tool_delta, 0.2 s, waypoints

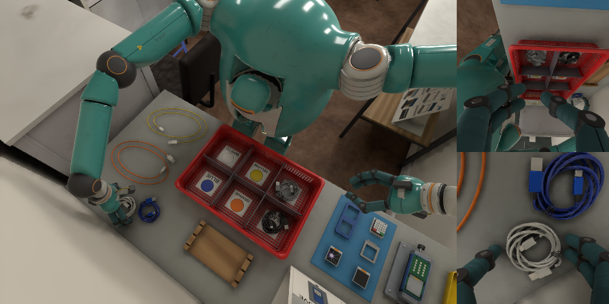R -363 784 189, 0 100 0, 37 0 -93, 86, tips 0 -52 146, 12 51 146, -12 51 146. L 315 579 182, -53 77 35, -56 -1 -83, 19, tips 0 19 145, 12 -18 146, -12 -18 146. Base. Camera 1620, -1 89 45, 100 1 0

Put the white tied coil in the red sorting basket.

R500500501500500500501t500499500i500500500m500501500 L500500500500500500499t500500500i500500500m500500500 B500500500
